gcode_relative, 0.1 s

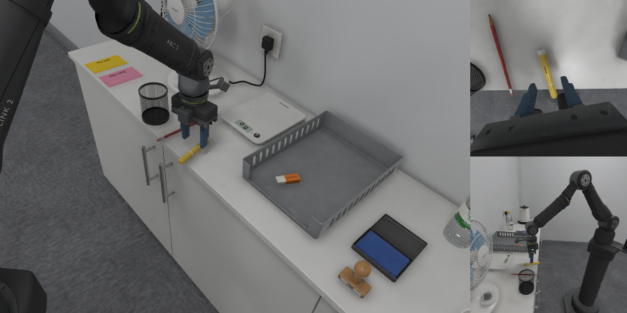R 290 545 52, 0 0 -100, 86 -52 0, 49. Camera 393 -174 679, 1 73 -69, 100 6 7

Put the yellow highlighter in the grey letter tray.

G4 P0
